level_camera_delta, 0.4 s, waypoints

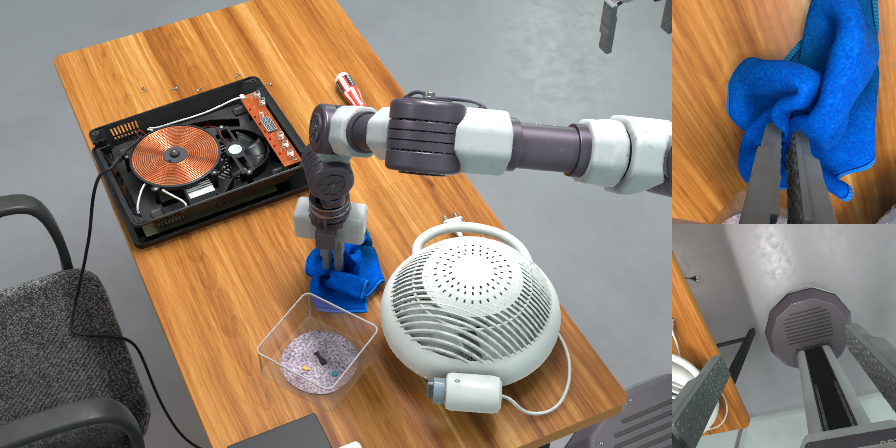R 431 1109 1425, 0 100 0, 92 0 39, 104. L -61 1397 1204, 0 100 0, 98 0 -20, 8. Camera 2171, -3 73 68, 100 4 0

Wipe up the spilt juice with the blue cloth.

R500500500500500500500 L500500501500500500540
